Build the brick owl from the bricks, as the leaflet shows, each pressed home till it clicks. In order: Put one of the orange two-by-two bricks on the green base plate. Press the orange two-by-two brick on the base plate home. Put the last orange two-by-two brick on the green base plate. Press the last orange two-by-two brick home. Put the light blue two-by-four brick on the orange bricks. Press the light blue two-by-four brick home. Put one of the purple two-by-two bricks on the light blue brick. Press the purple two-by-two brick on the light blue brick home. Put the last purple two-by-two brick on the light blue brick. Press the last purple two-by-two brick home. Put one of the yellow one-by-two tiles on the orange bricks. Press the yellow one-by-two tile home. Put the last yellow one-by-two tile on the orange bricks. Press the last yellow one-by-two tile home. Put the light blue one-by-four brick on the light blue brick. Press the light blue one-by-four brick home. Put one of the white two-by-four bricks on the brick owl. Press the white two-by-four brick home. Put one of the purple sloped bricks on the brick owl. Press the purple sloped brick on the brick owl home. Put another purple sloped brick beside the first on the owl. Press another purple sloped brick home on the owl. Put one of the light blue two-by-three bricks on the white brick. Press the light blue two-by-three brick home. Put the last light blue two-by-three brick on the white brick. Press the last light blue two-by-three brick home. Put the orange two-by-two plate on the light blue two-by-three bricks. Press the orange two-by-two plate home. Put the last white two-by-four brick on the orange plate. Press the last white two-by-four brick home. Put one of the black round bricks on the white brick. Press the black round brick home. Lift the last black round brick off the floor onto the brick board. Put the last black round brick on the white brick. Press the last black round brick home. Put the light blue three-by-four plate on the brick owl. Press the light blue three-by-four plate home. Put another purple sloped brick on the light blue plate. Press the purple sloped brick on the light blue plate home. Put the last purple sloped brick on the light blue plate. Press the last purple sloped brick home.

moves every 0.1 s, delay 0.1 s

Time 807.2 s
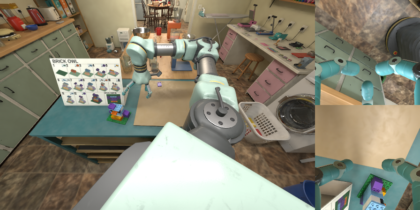C551 R485604358500600500473500404102t500466647i529517647m405555629e556549360 L370583191500600500542500591027t500522633i518489633m482490633e395539127 E446550

R513506528500478500500
R512506528500478500500
R513506528501478500500
R513506528501478500500
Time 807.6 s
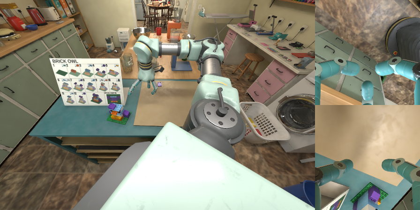C551 R489606366500600499496499400102t500466647i529517647m405555629e559550359 L370583191501600500542500591027t500522633i518489633m482490633e395539127 E446550

R512506528501477500500
R512506528500477500500
R512506527500477500500
R512506527500478500500
